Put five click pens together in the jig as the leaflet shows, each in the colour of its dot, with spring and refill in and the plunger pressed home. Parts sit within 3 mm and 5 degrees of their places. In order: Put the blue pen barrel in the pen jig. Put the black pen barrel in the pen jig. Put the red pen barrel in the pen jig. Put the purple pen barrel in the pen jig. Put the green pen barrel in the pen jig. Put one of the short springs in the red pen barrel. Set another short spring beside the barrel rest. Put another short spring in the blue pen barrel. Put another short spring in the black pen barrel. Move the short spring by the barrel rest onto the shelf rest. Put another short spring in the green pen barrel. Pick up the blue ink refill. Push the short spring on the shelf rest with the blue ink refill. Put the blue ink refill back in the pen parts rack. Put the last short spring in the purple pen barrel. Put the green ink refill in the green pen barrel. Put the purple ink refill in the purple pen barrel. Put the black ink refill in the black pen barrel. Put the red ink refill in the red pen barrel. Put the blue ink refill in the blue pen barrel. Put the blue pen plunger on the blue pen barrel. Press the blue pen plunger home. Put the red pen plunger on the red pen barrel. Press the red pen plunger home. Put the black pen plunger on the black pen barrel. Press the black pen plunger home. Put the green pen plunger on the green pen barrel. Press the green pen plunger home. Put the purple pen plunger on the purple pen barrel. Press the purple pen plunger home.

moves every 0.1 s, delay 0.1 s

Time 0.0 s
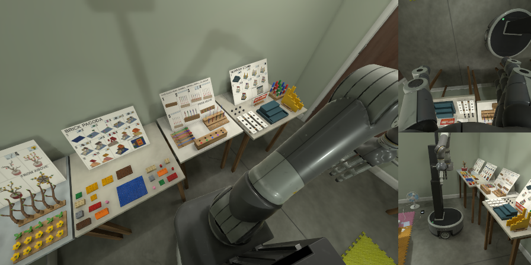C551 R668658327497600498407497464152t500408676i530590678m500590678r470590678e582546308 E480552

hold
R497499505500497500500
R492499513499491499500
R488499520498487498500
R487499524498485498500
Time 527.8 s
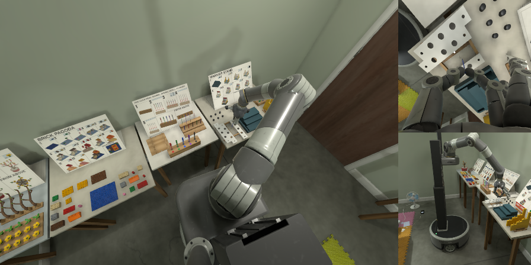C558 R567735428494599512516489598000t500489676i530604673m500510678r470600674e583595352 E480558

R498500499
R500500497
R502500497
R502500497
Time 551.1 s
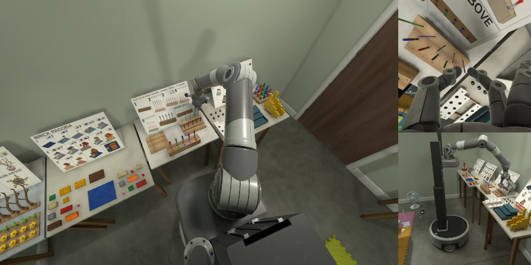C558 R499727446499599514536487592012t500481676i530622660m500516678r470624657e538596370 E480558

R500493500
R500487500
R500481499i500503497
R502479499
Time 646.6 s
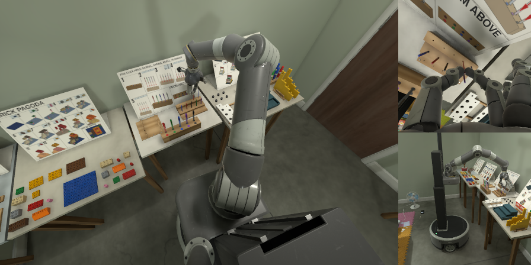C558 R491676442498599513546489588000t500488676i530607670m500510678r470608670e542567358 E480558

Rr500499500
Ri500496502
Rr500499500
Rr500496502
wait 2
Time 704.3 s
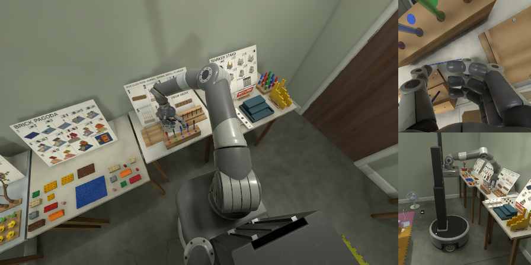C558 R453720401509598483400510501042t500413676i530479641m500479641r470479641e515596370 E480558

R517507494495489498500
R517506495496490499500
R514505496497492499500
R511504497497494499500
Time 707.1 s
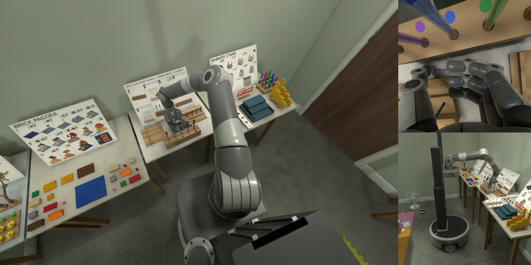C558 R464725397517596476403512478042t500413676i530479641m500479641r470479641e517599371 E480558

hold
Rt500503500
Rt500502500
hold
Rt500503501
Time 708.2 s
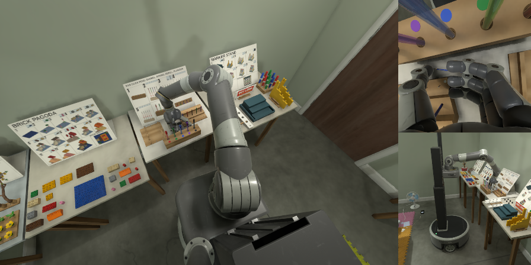C558 R463725397517596476403512478040t500415675i530479641m500479641r470479641e517599371 E480558

R496500499t500503501
R495501499t500505501
R494500499t500506501
R494500498t500507502
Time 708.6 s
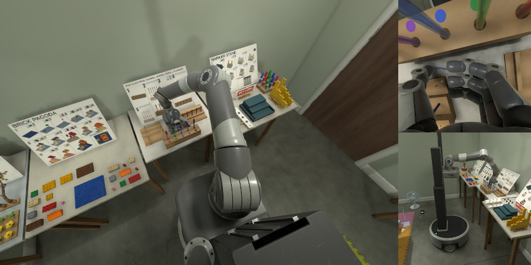C558 R461725397518596476403512478039t500416675i530479641m500479641r470479641e515599371 E480558

R494500498t500507502
R494500498t500507502
R495501499
Rt500504501
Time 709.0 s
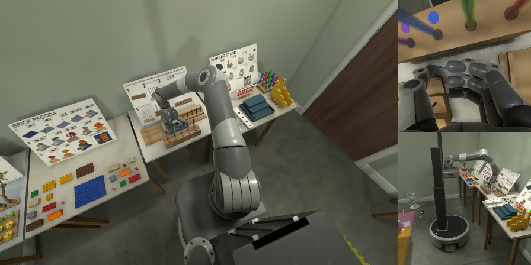C558 R459724396518596476403513478035t500420676i530479641m500479641r470479641e513599371 E480558

Rt500502501
R500501500t500500501
Rt500498500
Rt500497499
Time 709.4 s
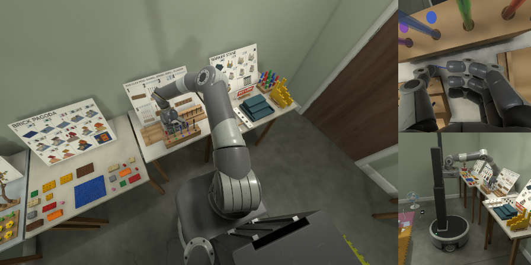C558 R458724396518596476403513478036t500419677i530479641m500479641r470479641e513599371 E480558

Rt500496499
Rt500495498
hold
Rt500498499
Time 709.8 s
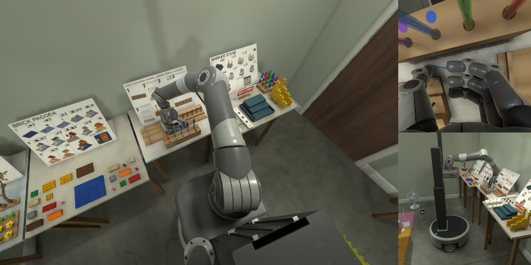C558 R459725396517596476403512478040t500415675i530479641m500479641r470479641e513599371 E480558

R500495500t500499501
R500481502
R497468505501501501500
R490465507503506504500e512480497
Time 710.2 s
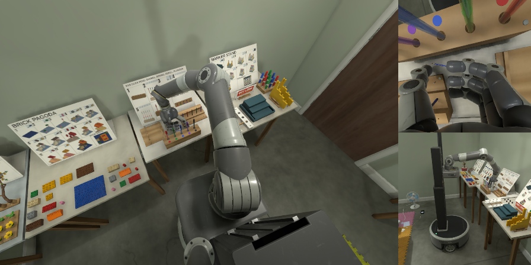C558 R458719396517596477403512478042t500413676i530479641m500479641r470479641e514597370 E480558

R487471506503509506500
R492484504502506504500
hold
hold
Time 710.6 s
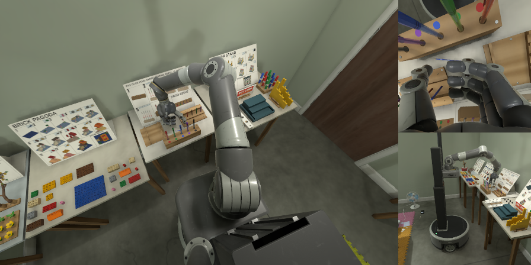C558 R454709399509597479401506487042t500414676i530479641m500479641r470479641e518590369 E480558

hold
hold
R495495502502506504500t500499500i500508511m500507506r500508511
R490490504505512508500t500503500i500578542m500528519r500578543
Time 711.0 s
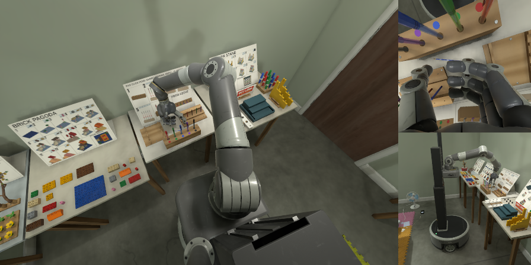C558 R454709399508598479401506488042t500414676i530479641m500479641r470479641e518590369 E480558

R492489503506514509500t500503500i500645514r500645514
R496491501506515508500
R498493502506515507500
R499493502505516506500t500502499
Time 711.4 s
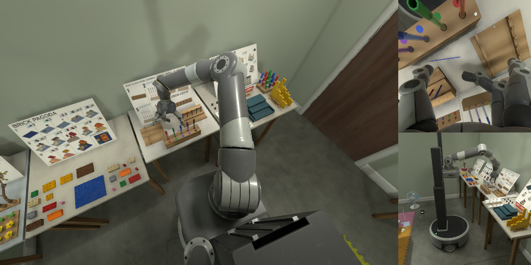C558 R450705401493599488401494510067t500415677i530613667m500505659r470613667e527585368 E480558

R499494503505516504500t500511499
R499494503504516502500t500515500
R499495501504517501500e503490495
R499495501504517500500t500508500
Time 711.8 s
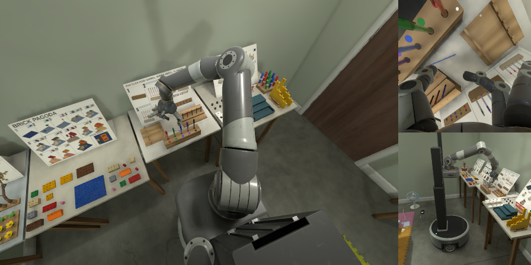C558 R449702403486599498407488534057t500426676i530623659m500506660r470624657e531579366 E480558

R499495501503517499500t500506500
R499496500502517499500t500503500
R499497500501517498500t500501500
R501497501501517498500t500497500
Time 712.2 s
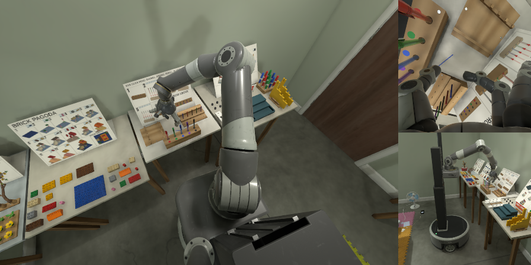C558 R449700403488599506419487557050t500433676i530623659m500506660r470625657e529574363 E480558

R500498501501517499500t500496500
R500498501500517499500t500495500
R500498501500517499500t500494501m500498499
R500497501500517499500t500504502i500499501m500490494r500497502e496497498
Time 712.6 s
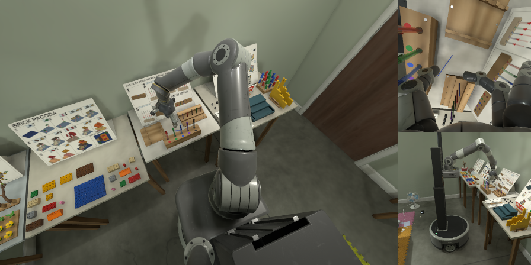C558 R449699404492599509437488576054t500429676i530623659m500506660r470625657e525571362 E480558

R502497501500517500500t500497500i500502498m500500501r500500499
R503498501500518500500m500503502r500501499
R503499501501517500500
R502499501501517501500t500498499
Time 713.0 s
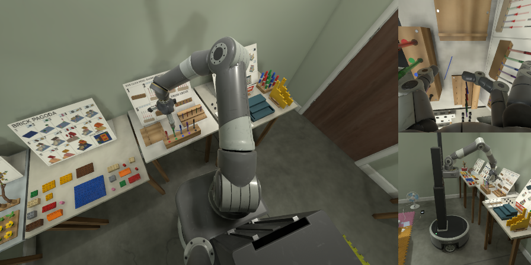C558 R450698405495599511460488591055t500427677i530623659m500505660r470625657e523570361 E480558

R502499500500517501500m500501500
R503498501500517501500t500497500
R502499501500517500500t500506502i500500499m500491494r500496503
R502500500500517500500t500519503i500497503m500482488r500493506e497498499
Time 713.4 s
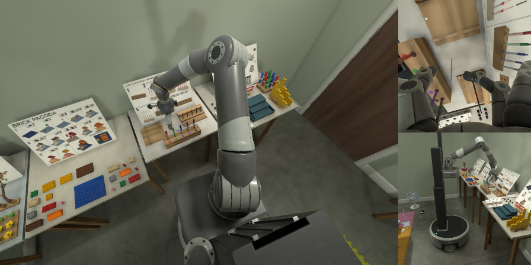C558 R452698406497599512485487598059t500424676i530622659m500506660r470625657e521567359 E480558

R504501499500517500500t500503499i500503497m500501501r500501499e499498499
R506501499500517500500t500498498e498497498
R506501498500517500500t500494498e497496498
R506501498500518500500e497497498
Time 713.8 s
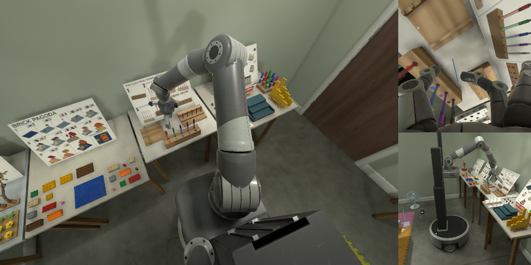C558 R454698406500599513512487599049t500431676i530623658m500503659r470624658e520567359 E480558

R506502498500518500500t500497500m500502501e497497498
R506502498500516500500t500496500e497498498
R503501498500509500500t500496500e498498499
R501500499e499500500
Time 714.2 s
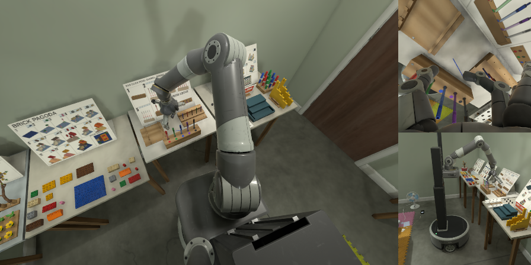C558 R457699405503599512536487593055t500427676i530625657m500506660r470625657e519565358 E480558

R500500500500500499500t500501501i500498502m500494496r500498502e499500500
Rt500514503i500493506m500485490r500493506
Rt500527502i500493506m500478483
Rt500526501i500492506m500483487r500492506
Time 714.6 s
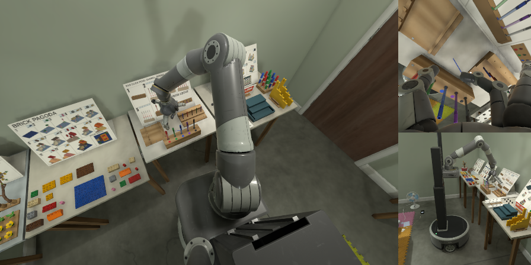C558 R457699405504599512536487592042t500431678i530621660m500497654r470621660e518565358 E480558

Rt500492497i500505496m500513509r500505496
Rt500483497
hold
Rt500489499m500508504r500502498
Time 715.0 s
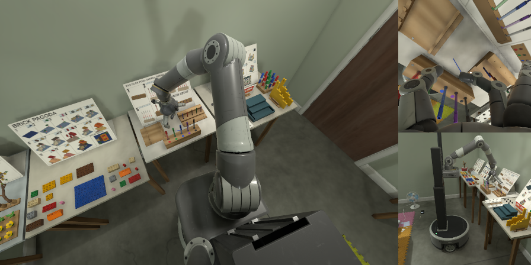C558 R457699405504599512536487592044t500435677i530624658m500502658r470624658e518565358 E480558

Rt500492500
Rt500493500
Rt500495500
Rt500501502i500499501m500493496r500501499
Rt500515503i500495504m500484489r500498502
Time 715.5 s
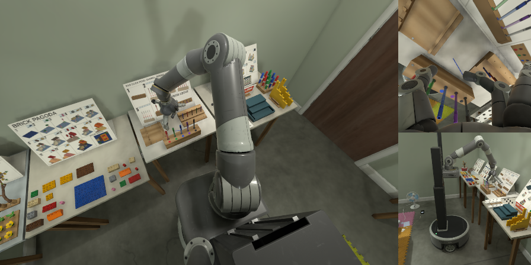C558 R457699405504599512536487592059t500424676i530625657m500506660r470622660e518565358 E480558

Rt500528503i500491507m500477483r500494505
Rt500527501i500492507m500483488r500492506
Rt500491497i500505496m500514510r500506495
Rt500485496
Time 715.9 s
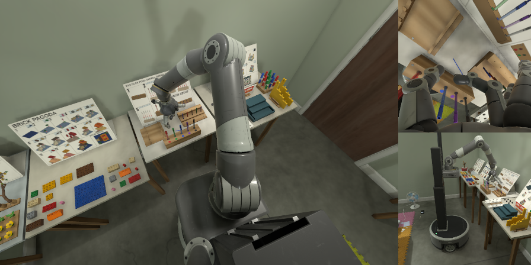C558 R457699405504599512536487592018t500444679i530617663m500486646r470616665e518565358 E480558

Rt500483497
Rt500490498
Rt500493500m500503501
Rt500494500
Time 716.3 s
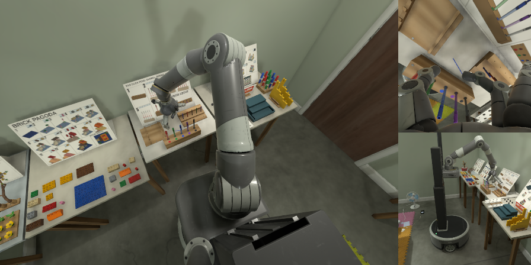C558 R457699405504599512536487592051t500430676i530624658m500505660r470623659e518565358 E480558

Rt500495500
Rt500498501m500494496r500501499
Rt500512503i500497503m500485490r500497502
Rt500526503i500493506m500478484r500494505
Rt500528502i500491508m500482487r500492507
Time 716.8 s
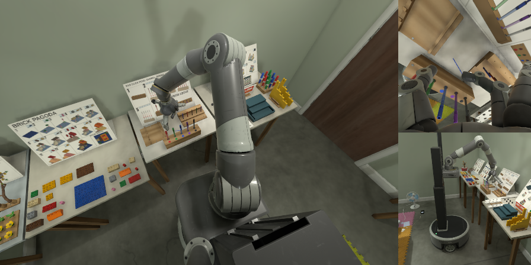C558 R457699405504599512536487592052t500425677i530624658m500501657r470622660e518565358 E480558

Rt500522499i500492506m500491494r500493505
Rt500486497i500506495m500520514r500510492
Rm500522515
Rt500478498
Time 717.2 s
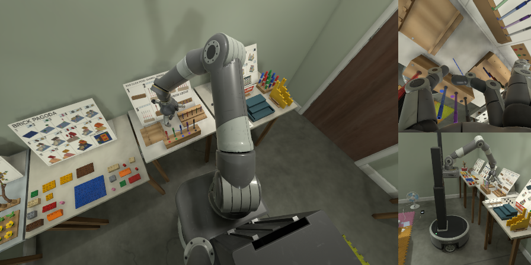C558 R457699405504599512536487592015t500449678i530613666m500488648r470614666e518565358 E480558

Rt500487498
Rt500491499
Rt500493499
Rt500497501i500501499m500495497r500501499
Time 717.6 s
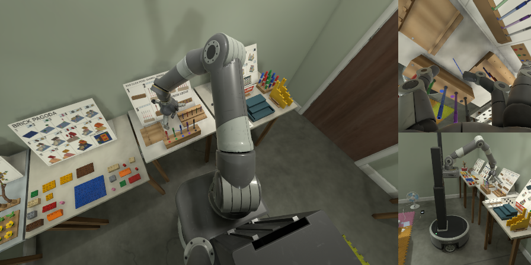C558 R457699405504599512536487592054t500429676i530623659m500506660r470623659e518565358 E480558

Rt500511503i500498502m500486491r500498502
Rt500525503i500494505m500478484r500494505
Rt500527502i500491507m500482487r500491507
Rt500522500i500491507m500490494r500491507
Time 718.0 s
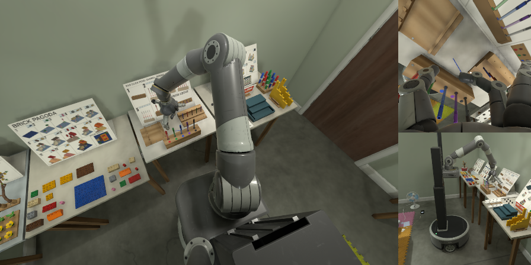C558 R457699405504599512536487592038t500432678i530620661m500494652r470620661e518565358 E480558

Rt500513499i500494505m500499501r500494504
Ri500497502m500502503r500497502
Rm500501502
Rt500500501i500498501r500501499
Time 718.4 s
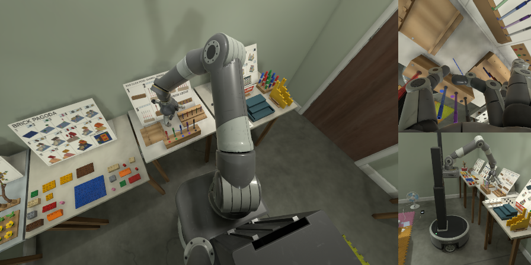C558 R457699405504599512536487592008t500454678i530609669m500485647r470607671e518565358 E480558

Rt500499500i500497502
Ri500497502
Ri500496502
Ri500499501
Ri500499500r500505497
Ri500499501
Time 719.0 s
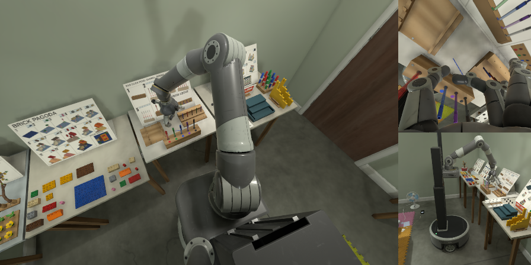C558 R457699405504599512536487592008t500454678i530604672m500486648r470603673e518565358 E480558

Ri500502499
hold
hold
Ri500503498
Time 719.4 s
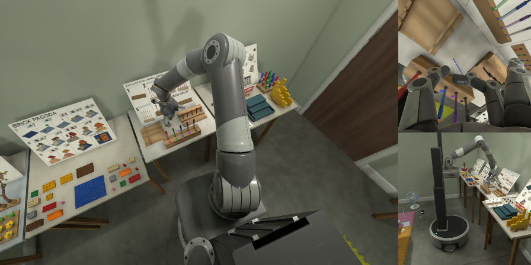C558 R457699405504599512536487592009t500454678i530605672m500486648r470608671e518565358 E480558

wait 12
R503501499500508500500t500470498i500519485m500547512r500517486
R505503497500515500500t500475498
R506504496500517500500t500478498
R506505496500518500500t500491498
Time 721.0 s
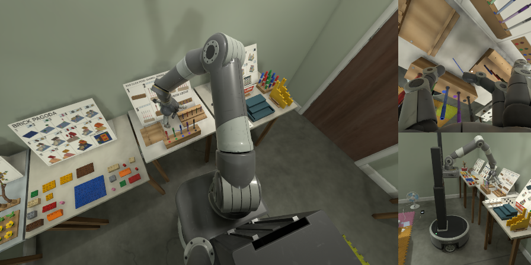C558 R458700404505599512547487588057t500436678i530616664m500516658r470616664e517565358 E480558

R507507496500518500500t500495499
R506508496500516500500t500499499
R504505497500510500500t500509499
Rt500516499
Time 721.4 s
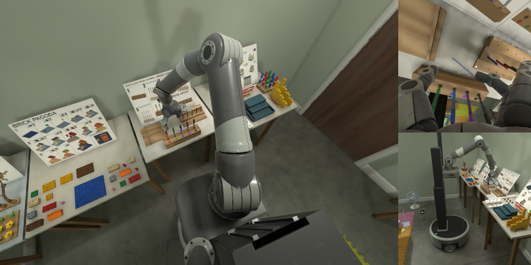C558 R461703402508599510568487572083t500426677i530621660m500532660r470619662e516565357 E480558

Rt500519499
Rt500517500
Rt500514499
Rt500512494
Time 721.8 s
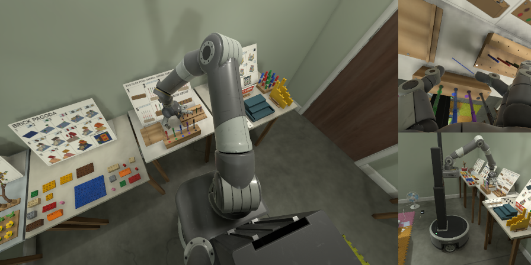C558 R462703402509599510570487570065t500444676i530621660m500533660r470619662e516565357 E480558

Rt500511489
Rt500510486
hold
Rt500504493
